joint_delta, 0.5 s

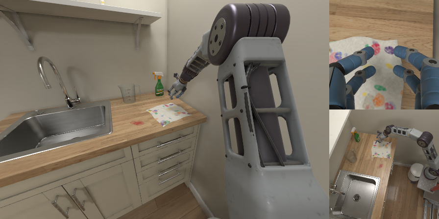R joints 12 31 81 29 40 41, 1052 -83 1011, 55 20 -81, 33 -94 0, 30, tips 18 -23 147, 18 23 147, -18 23 147, -18 -23 147. Torso joints 294. Base. Head -14 28. Camera 333 167 1294, 86 -22 -47, -25 -97 0

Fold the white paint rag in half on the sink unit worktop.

R474629327441538580501i500500500m500500500r500500500 B500500500 E500500
